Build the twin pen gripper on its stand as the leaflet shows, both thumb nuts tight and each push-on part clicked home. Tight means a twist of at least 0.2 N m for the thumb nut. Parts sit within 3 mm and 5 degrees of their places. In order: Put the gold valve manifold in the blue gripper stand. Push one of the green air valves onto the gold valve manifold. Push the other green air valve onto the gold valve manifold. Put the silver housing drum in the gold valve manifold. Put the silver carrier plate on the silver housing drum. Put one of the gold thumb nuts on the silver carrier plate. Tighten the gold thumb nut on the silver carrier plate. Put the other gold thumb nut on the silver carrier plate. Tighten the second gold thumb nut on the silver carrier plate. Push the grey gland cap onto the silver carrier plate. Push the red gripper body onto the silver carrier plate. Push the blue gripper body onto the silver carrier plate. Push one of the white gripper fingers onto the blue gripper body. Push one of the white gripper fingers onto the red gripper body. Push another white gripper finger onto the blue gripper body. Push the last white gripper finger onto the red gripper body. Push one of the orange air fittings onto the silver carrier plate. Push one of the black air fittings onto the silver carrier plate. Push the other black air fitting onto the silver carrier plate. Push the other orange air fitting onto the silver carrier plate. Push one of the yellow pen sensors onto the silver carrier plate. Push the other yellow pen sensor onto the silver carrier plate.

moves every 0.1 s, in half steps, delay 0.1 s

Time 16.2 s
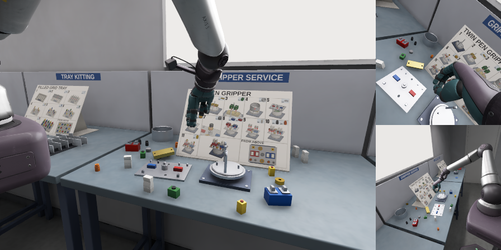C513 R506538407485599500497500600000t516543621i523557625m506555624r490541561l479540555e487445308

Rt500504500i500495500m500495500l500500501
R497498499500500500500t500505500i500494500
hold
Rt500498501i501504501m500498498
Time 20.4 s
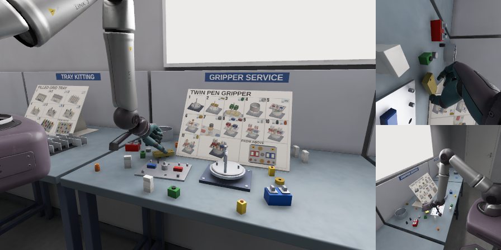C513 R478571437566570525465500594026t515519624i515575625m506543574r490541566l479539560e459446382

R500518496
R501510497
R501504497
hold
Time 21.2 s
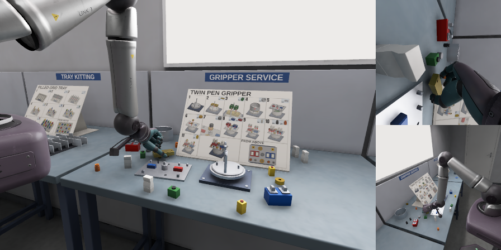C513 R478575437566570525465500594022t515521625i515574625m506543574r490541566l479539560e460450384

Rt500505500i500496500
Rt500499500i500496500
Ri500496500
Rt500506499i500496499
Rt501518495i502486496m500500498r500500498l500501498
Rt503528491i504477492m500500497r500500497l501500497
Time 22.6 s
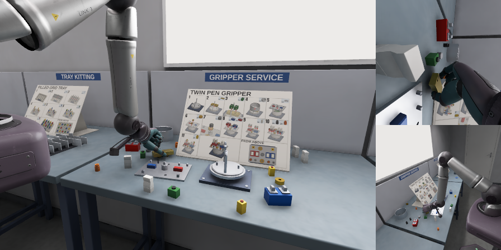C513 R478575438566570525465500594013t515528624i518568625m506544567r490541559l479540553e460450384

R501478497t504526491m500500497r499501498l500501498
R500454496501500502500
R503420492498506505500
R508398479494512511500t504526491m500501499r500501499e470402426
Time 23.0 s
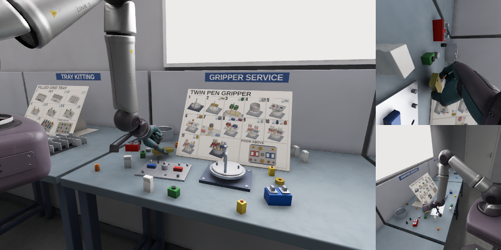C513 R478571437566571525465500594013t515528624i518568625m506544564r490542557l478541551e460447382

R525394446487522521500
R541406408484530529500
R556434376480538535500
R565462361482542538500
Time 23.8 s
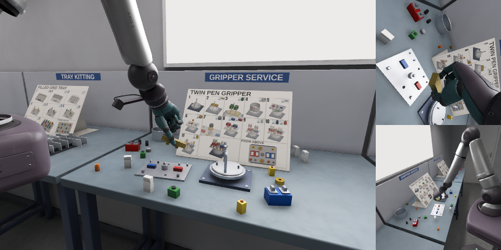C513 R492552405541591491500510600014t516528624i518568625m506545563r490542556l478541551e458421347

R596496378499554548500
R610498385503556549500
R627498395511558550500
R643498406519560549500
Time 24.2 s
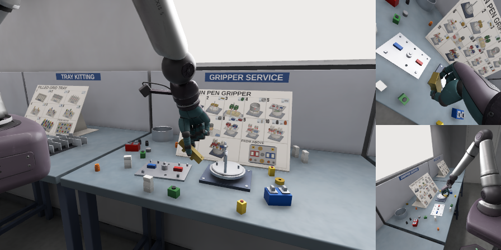C513 R508552381504598482531516594014t518528624i518568625m506545563r490543556l478541551e469425323

R654498423526560545500
R661498440533560542500
R664500456538558538500
R666500470542558532500
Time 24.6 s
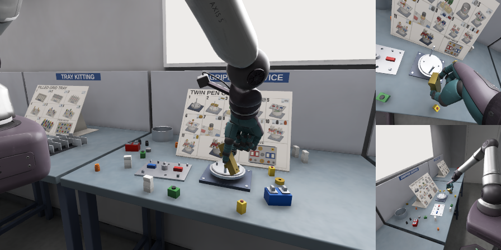C513 R534552369473596502558515580014t518528624i518568625m506545563r490543556l478541551e481438304

R666502481543554525500
R664502486544552520500
R661508490544548516500
R657516491542544512500
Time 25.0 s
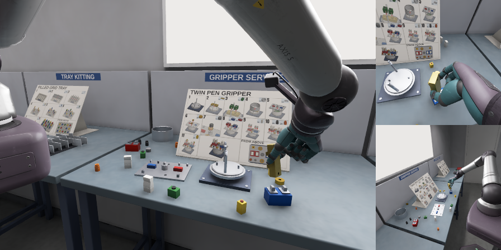C513 R562552367464586536579508561014t518528624i518568625m506545563r490543556l478541551e492458296

R637534495536538508500
R610554497529532507500
R571564498521524504500
R539562499516516502500
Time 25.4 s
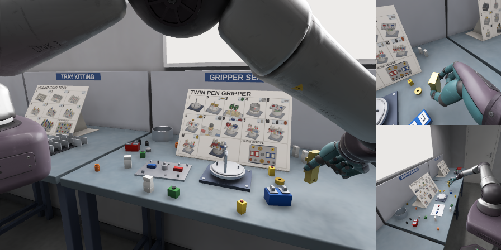C513 R585558366469574560590502544014t518528624i518568625m506545563r490543556l478541551e500481298

R515542500509510501500
R503522501
hold
hold
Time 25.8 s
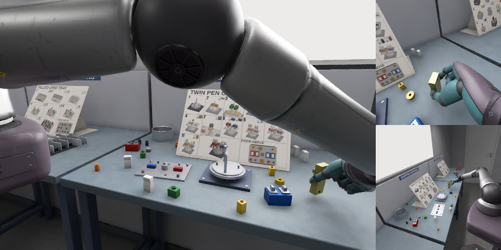C513 R589565366472570566592501539014t518528624i518568625m506545563r490543556l478541551e502492300

R498498501
Rt502526491
hold
R497502499498500496500
R497508497492500492500
R496512495491500493500
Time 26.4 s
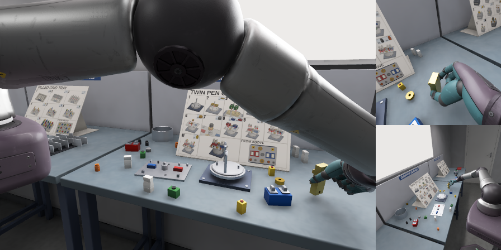C513 R589566366473571565592500538014t518528624i518568625m506545563r490543556l478541551e502492300

R495514498
R497512499
R496510502499500498500t502525492
R497504499t501512497i500487497
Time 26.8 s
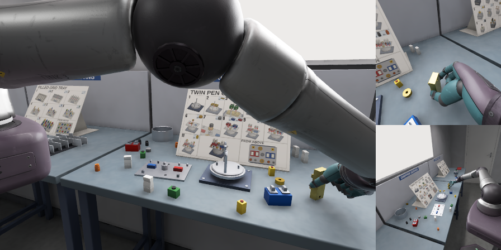C513 R589569366474574562592500539014t518528624i518568625m506545563r490543556l478541551e502492300

Rt500499500i500501500
Rt500498500i500503500
Rt500496500i501504500
hold
hold
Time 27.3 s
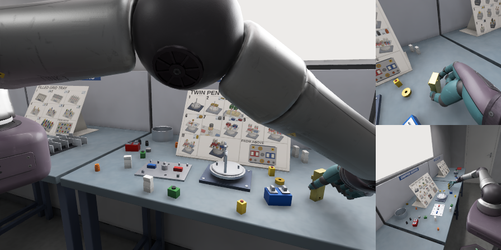C513 R589569366475574562592499538019t518524624i518572625m506545563r490543556l478541551e501493300

Rt499496500i499500500m500499505r500498504l500500503
Ri498500500m500498507l500499503
Rt498498500i497500500m500499509r500498507l501498506
Ri498501500m500500506
Rm500501504r500500504l500500503
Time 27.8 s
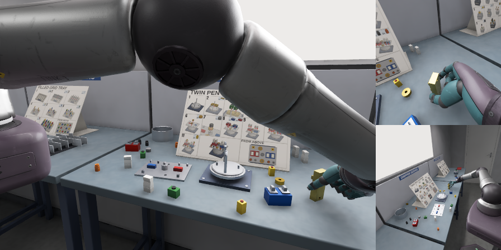C513 R589569366475574562592499539023t517520624i517573625m506543568r490541559l478541554e501493300

Rr500500502l500500502
Rr500500502l500500502
Rm500500501r500500502
hold
hold
R496498502
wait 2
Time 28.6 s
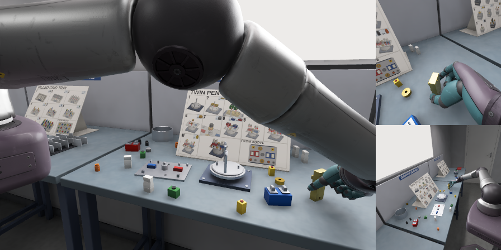C513 R589569366475574562592499538024t516520624i515574625m506543574r490541566l479539559e501493300

hold
R496484500497500499500
R496470500489500496500
R494464502476500491500
R494468507463500485500
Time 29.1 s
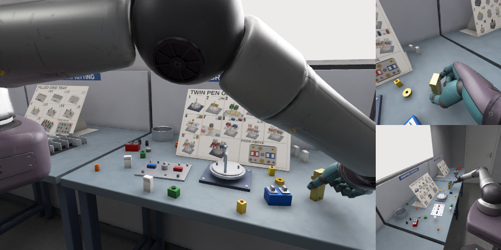C513 R589568366475575561592499538024t516520624i515574625m506543574r490541566l479539559e501490300

R493472509449498478500
R493474509439498474500t500498500i500502500
R493474509433498470500
R492476512431500471500i500501500
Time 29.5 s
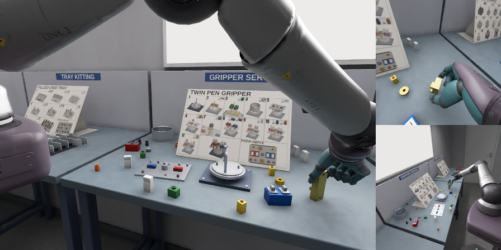C513 R588564366484591539592499539024t516520624i515574625m506543574r490541566l479539559e500474307

R492478512430500469500
R492480512430498469500
R494480511430498469500
R494480511430498469500
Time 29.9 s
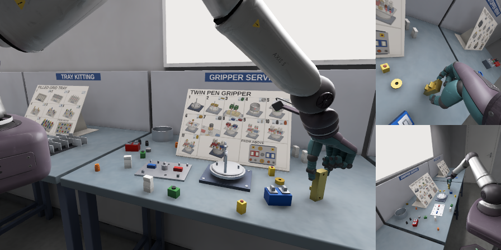C513 R588561367500600499592500540026t515518624i515575625m506544574r490541566l479539559e495457332

R494478511430500469500
R493478514432500468500
R496478515437500470500
R496484515446498475500
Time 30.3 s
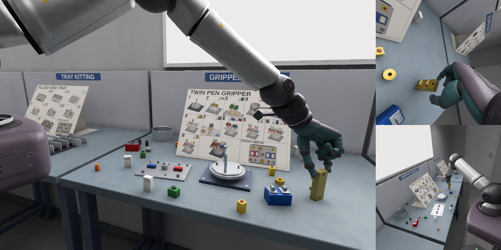C513 R588558367517590461591500540026t515518624i515575625m506544574r490541566l479539559e483458367

R495488513457498481500
R494494511468500486500
R496496506481500491500
hold
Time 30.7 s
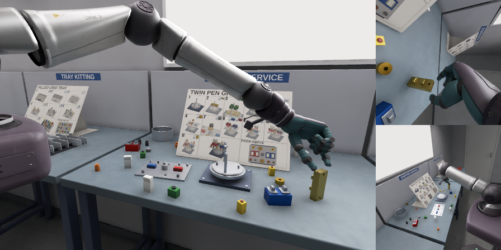C513 R588555368527575440591500541026t515518624i515575625m506544574r490541566l479539559e472471386

hold
hold
hold
hold
hold
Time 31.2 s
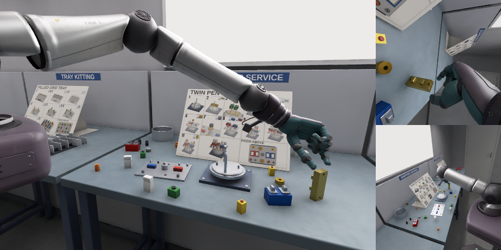C513 R588555369529571436591500541026t515518624i515575625m506544574r490541566l479539559e471474389

R499500498
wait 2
R499512498
R500526496
R499538494500498500500
R499538494
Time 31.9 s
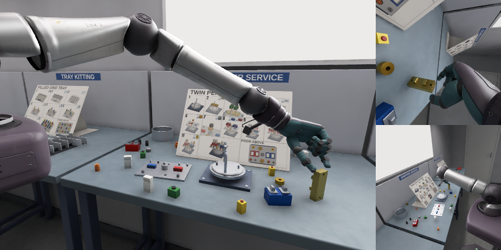C513 R588556369529571436591500541026t515518624i515575625m506544574r490541566l479539559e471475389

R498534496
R499530498
R499528498
R499526498
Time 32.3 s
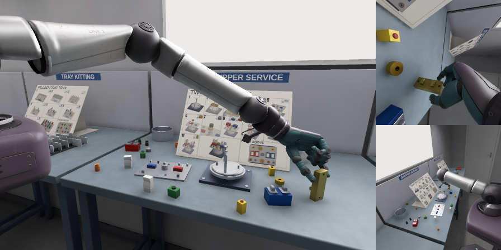C513 R588563368529571436591500542026t515518624i515575625m506544574r490541566l479539559e472480390

R499526498
R499524498
R499518498
R499510498
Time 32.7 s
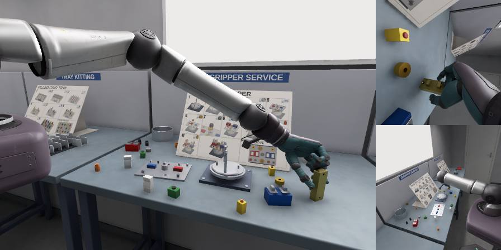C513 R588568368529571436591500542026t515518624i515575625m506544574r490541566l479539559e472484390

hold
hold
Rt500505500i500496500
hold
Rt500505500i500496500
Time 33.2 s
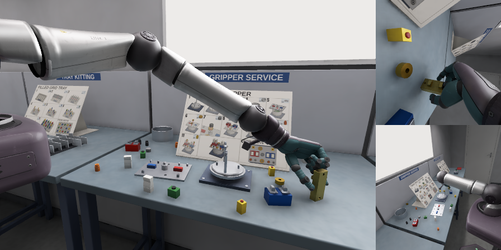C513 R588569368530571436591500542025t515519624i515574625m506544574r490541566l479539559e472485390

Rt500504500i500496500
Rt500504500i500496500
Rt499504500i499496500
Rt499500500i499500500
Rt500510498i501490498m500500499r500500499l500500499
Rt502520494i503480494m500500497r500500497l500500497
Rt503528490i505473490l501500497
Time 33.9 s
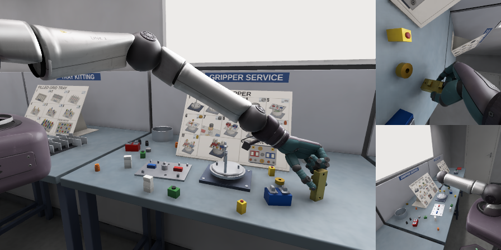C513 R588569368530571436591500542016t515525624i515568625m506543574r490541565l478539559e472485390

Ri504474490m500500497r500500497
Rt503528490i504473490m500500497r500500497l501501498
R497502499m500500497l500500498
Rt502525492i503475491m500500497r500500497l500500498
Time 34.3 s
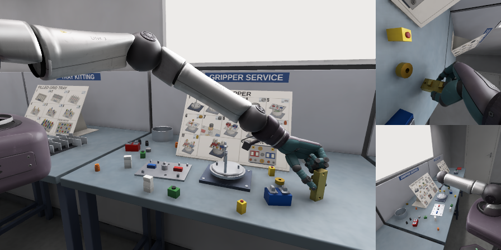C513 R588569368530571436591500542014t516527624i517567625m507544570r490541561l479540555e472485390

Rt503527490i502472489m500500497l500500498
Rm500500497r500500497l500501498
R498498496t503528490i505473490m500500497l500501498
R498486496503500501500m500500497r499501498l500501498
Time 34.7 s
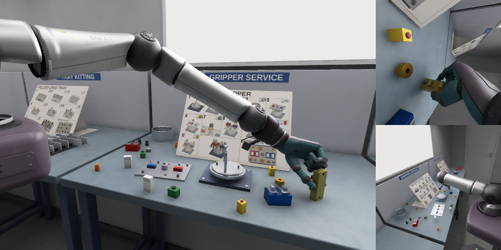C513 R588569368530571436591500542014t515527624i516567625m507544566r491541559l479540553e472485390

R498474496511502504500
R500464496524506511500
R501462493540508518500t503525492i500475491m500501499r500501499l500501499
R502464490553510523500t504527490i501472489
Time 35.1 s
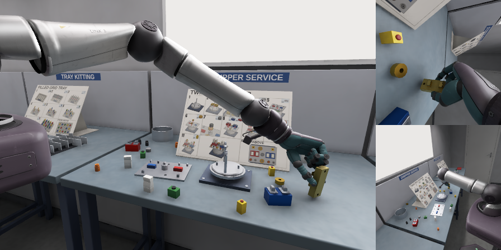C513 R588566368526577441592500540014t515527624i519567625m507544563r490542557l478541551e474479388

R504470489563512525500r500501499
R505482491570514527500i504473490
R505498491573514528500
R504510489574514525500
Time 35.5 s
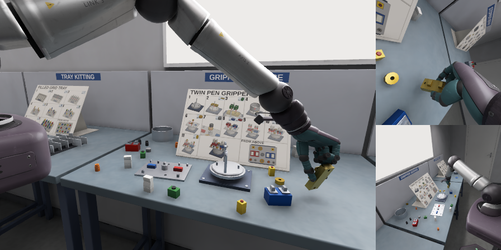C513 R588563367512594467594500534014t516527624i516567625m507545563r490543556l478542551e486461365

R503516488576514524500
R503520488577514522500
R501522487578514519500
R502524488577516517500
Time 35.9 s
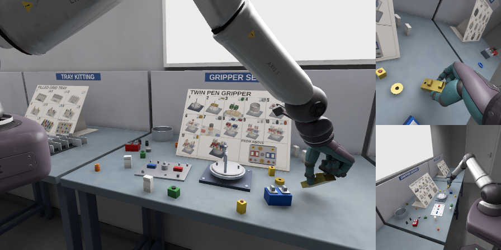C513 R588567368495599514597501526014t516527624i515567625m507545563r490543556l478542551e497460333

R501524487576516515500
R500524489569514514500
R500524489561512511500
R499520492549510507500
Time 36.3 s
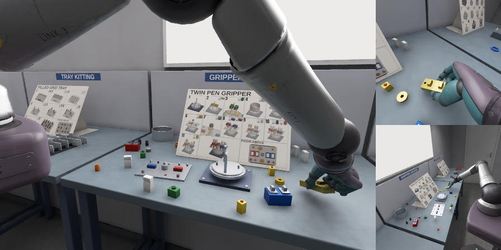C513 R588570367491586550598500518014t516527624i515567625m507545563r490543556l478542551e500477303

R499518492537508504500
R498510494
hold
R497500499504500500500t501527491
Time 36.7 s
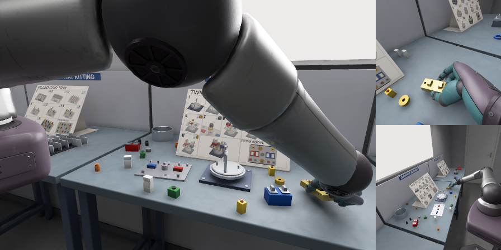C513 R588573367491572569599500513014t516527624i515567625m507545563r490543556l478542551e499492291

hold
hold
hold
hold
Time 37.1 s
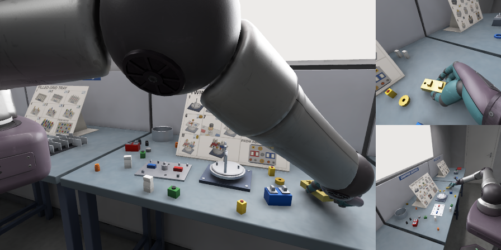C513 R588573367491570571599500513014t515527624i515567625m507545563r490543556l478542551e498493291

hold
R494498502
hold
R494498502
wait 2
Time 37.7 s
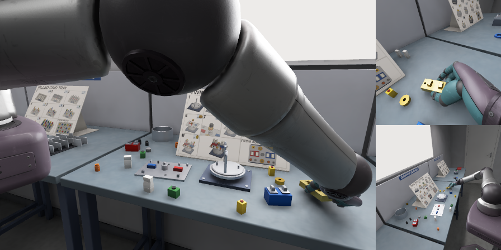C513 R588573367491570570599500513014t515527624i515567625m507545563r490543556l478542551e498493291

R498506501503500497500
R498514501506500493500
R497518499506500493500
R499516498
